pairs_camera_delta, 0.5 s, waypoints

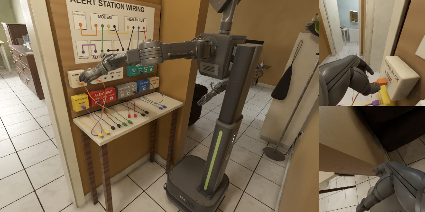R 366 -41 1431, -63 57 -52, -42 31 85, 81, tips 13 -10 103, 18 89 104, 3 89 105, -11 90 102, -24 88 86. L -415 -146 918, -66 42 63, 56 -29 78, 16, tips 12 -20 105, 13 -60 105, 5 -37 60, -9 -34 53, -19 -34 47. Base. Camera 1386, 7 -90 -44

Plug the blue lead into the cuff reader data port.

R: position x=+0 y=+0 z=+0 rotation rx=+0.0 ry=+0.0 rz=+0.0 | L: position x=+97 y=-13 z=+4 rotation rx=-6.2 ry=+19.2 rz=-0.4 grip=+1 thumb thumb_x=+0 thumb_y=+1 thumb_z=+0 index index_x=+0 index_y=+1 index_z=+0 middle middle_x=+0 middle_y=+0 middle_z=+2 ring ring_x=+0 ring_y=+0 ring_z=+2 little little_x=+0 little_y=+0 little_z=+2 | base forward=+0 left=+0 turn_left=+0.0
